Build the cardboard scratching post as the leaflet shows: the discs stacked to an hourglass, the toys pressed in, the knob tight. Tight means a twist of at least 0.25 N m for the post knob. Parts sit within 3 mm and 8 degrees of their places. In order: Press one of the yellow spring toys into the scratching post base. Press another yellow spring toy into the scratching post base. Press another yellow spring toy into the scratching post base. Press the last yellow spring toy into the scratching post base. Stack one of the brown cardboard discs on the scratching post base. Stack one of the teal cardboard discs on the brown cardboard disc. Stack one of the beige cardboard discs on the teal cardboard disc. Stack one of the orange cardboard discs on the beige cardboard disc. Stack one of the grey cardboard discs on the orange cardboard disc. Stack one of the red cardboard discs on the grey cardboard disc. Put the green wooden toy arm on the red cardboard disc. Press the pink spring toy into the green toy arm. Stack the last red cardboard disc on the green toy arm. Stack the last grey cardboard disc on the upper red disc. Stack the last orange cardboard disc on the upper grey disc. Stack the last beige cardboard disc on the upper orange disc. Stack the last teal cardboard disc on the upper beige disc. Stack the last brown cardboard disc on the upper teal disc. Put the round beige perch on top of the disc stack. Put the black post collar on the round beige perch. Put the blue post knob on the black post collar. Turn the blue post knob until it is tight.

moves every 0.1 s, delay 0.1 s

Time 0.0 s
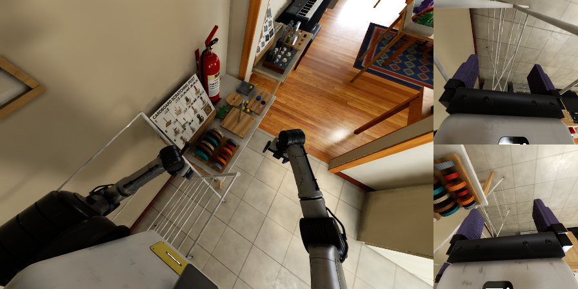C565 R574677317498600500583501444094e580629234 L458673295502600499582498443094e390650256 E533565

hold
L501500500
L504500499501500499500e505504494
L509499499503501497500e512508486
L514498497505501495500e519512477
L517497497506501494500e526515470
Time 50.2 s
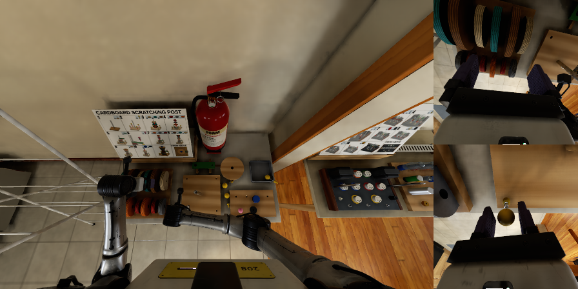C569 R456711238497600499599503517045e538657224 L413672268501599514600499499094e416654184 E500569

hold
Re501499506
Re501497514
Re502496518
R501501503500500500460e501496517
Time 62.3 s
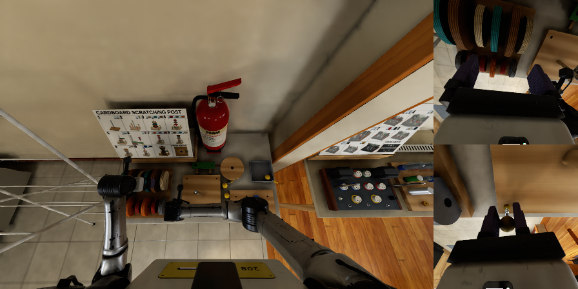C569 R456712241498600499599502517028e537652240 L413672268501599514600499499094e416654184 E500569

hold
hold
hold
hold
hold
hold
R501500501
hold
hold
hold
hold
hold
R501499501
hold
R501500501500500500500
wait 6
R500499501
hold
hold
hold
hold
hold
R500499501500500501515
R500499501500500501510
hold
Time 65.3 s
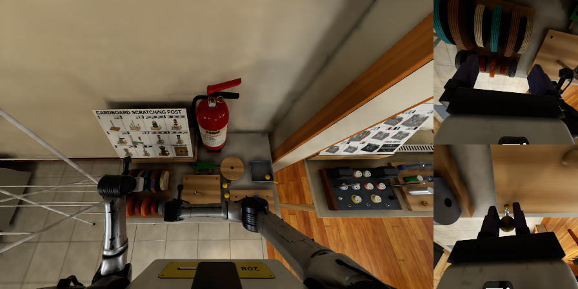C569 R456712242498600499599502517028e537652240 L413672268501599514600499499094e416654184 E500569

hold
hold
hold
R501494498
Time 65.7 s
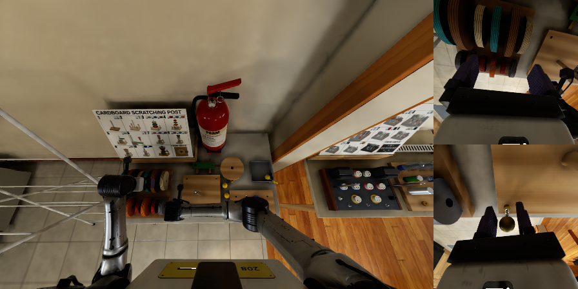C569 R455712242497600499599503517038e538652240 L413672268501599514600499499094e416654184 E500569

R501484496
R501476493
R501474492
R501480494
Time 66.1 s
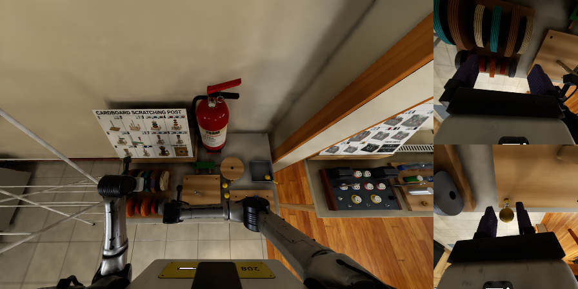C569 R456705240497600499599503517038e539652240 L413672268502599514600499499094e416654184 E500569

hold
hold
R500500500
hold
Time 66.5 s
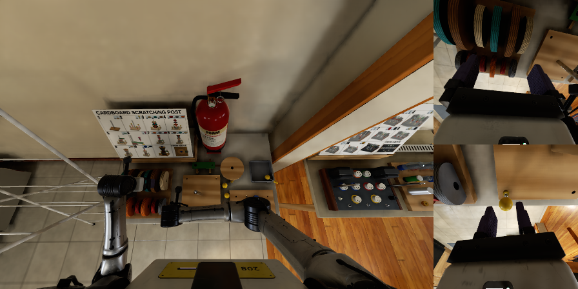C569 R456701239497600499599503517038e539652240 L413672268501599514600499499094e416654184 E500569

R506497495
R517492488
R526489483e524505498
R529488482
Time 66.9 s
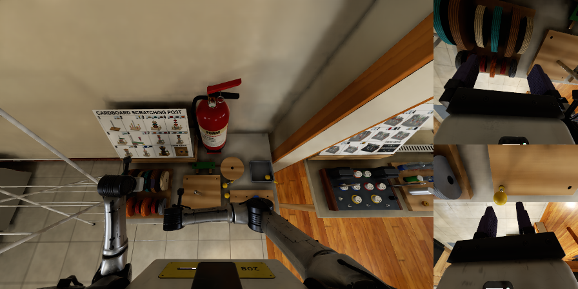C569 R462698234497600499599503517038e545654239 L413672268502599514600499499094e416654184 E500569

R532491488500503499500
R536496495500508499500
R541499500500512500500
R543501502500513500500e543502493
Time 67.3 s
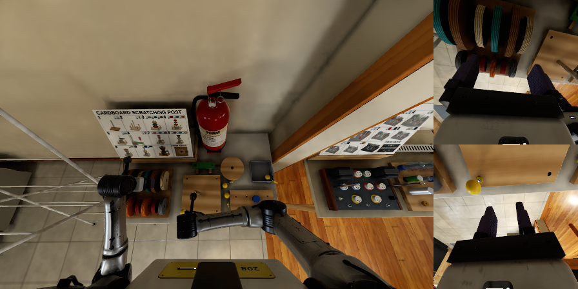C569 R478695232497600499600503507038e560656236 L413672268502599514600499499094e416654184 E500569

R543502502500513500500
R543501504500513499500
R536501507500514499500
R523503512499515500500e523497495
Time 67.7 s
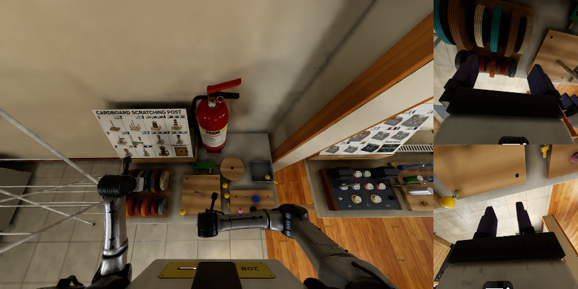C569 R496696234498600500599502487038e578656233 L413672268502599514600499499094e416654184 E500569

R513505516500516500500
R510504519500516500500
R511504517500517500500
R512505516500517500500
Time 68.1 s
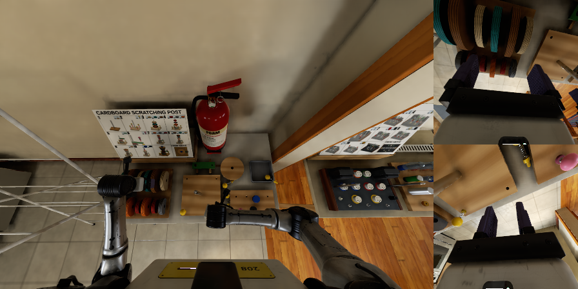C569 R501697241497600500593503463038e583655231 L413672268501599514600499499094e416654184 E500569

R512506516500516499500
R511506517500516500500
R510506517500517500500e507498497
R511506517500517500500
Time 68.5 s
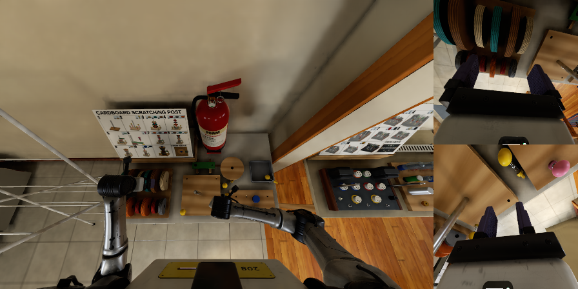C569 R506700248497600500581502441038e586654228 L413672268501599514600499499094e416654184 E500569

R511505517500516500500
R511505516500516500500
R511505515500516500500
R512505516500516500500
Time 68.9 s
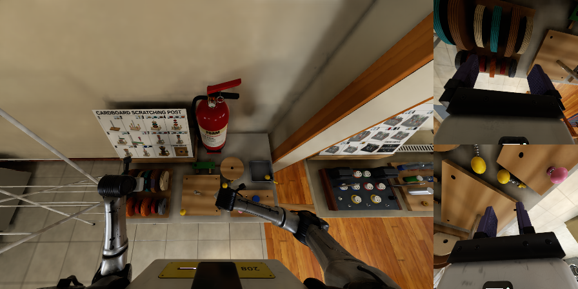C569 R511703255498600500564502423038e588654226 L413672268501599514600499499094e416654184 E500569

R510508518500516500500
R506514521500515500500
R501518522500513500500e492502505
R499519522500512500500
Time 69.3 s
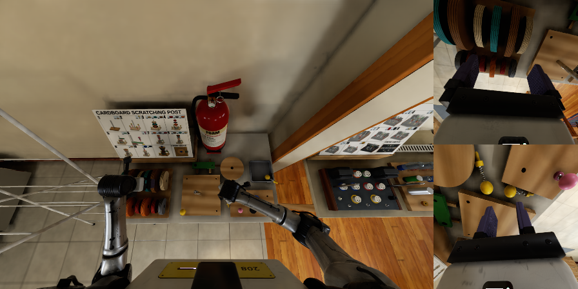C569 R514708263498600500546501411038e587655226 L413672268501599514600499499094e416654184 E500569

R499519522500512500500
R499519522501513500500
R499515517501510500500
R500507508500505500500
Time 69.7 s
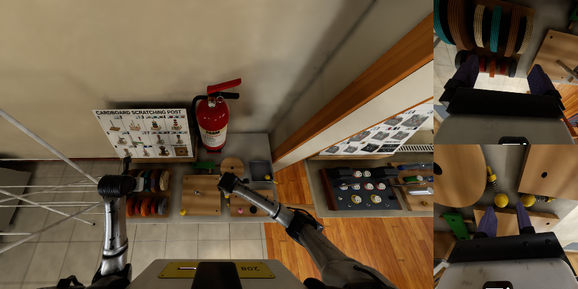C569 R514716272498600501530502405038e581656227 L413672268501599514600499499094e416654184 E500569

hold
hold
R500500500
R500501500
R500503501
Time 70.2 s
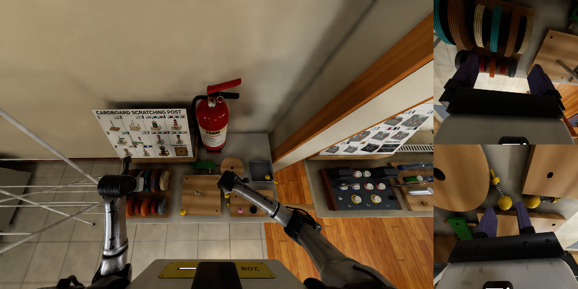C569 R514716272498600501529501404038e581656227 L413672268501599514600499499094e416654184 E500569

R500505501
R500506501501500499500
R501506501
R501505501
